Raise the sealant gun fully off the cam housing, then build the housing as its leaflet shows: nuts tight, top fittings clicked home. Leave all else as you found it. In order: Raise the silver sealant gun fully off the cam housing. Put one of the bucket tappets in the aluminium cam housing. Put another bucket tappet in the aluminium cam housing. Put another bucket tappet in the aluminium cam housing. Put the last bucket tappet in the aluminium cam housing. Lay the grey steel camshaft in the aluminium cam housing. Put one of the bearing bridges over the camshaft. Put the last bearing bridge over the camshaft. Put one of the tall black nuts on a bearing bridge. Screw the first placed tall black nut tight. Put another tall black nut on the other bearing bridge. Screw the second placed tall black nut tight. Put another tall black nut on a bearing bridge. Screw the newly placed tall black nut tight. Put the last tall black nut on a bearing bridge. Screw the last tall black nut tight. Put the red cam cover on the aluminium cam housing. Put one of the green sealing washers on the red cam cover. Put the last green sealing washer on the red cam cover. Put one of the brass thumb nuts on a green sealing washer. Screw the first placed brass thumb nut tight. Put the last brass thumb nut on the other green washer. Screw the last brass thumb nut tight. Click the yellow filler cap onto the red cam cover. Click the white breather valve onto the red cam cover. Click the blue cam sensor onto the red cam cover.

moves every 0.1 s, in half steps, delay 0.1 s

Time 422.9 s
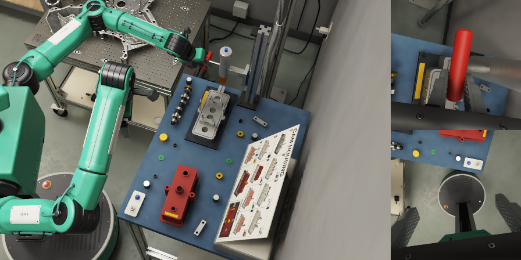C561 R449785419500600500502500400110e422771340 L512866529556581516582450471021e399830564

L497412497
L496396496
L496386496
L496388499
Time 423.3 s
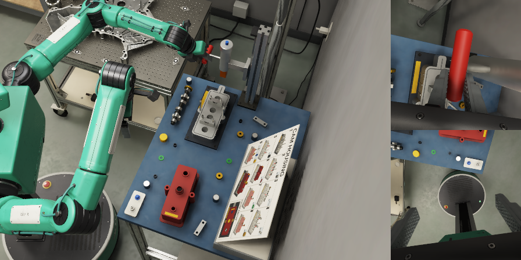C561 R449785419500600500502500400110e422771339 L512853529555582516582450471021e400824563

L497388497e514454483
L497388497
L497394497
L497398497
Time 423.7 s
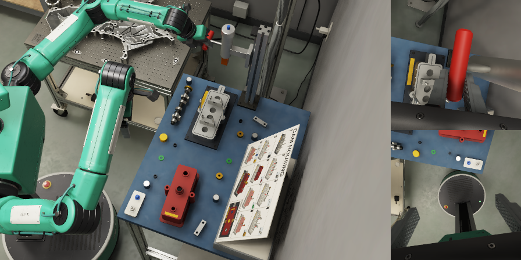C561 R449785419500600500502500400110e422771339 L512831529555582516582451470021e402816560

L497418497
L497436497
L497458497
L497470497
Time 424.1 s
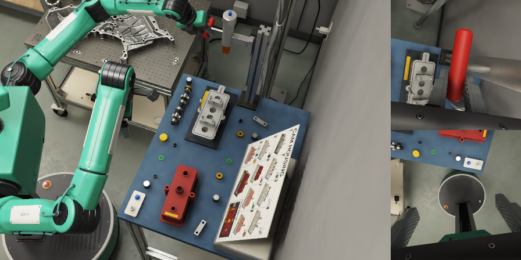C561 R449785419500600500502500400110e422771340 L512815529555582516582451470021e405809557

L497476497
L497478497
hold
hold
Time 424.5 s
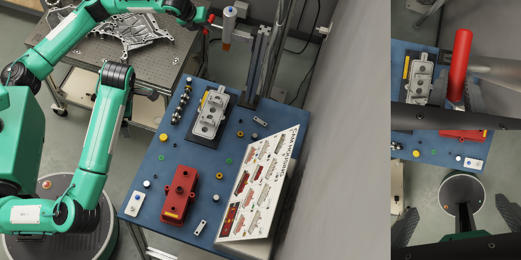C561 R449785419500600500502500400110e422771340 L512811529555582516582451470021e406808556

hold
L496494496500500500500
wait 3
L496496496500500500529
hold
hold
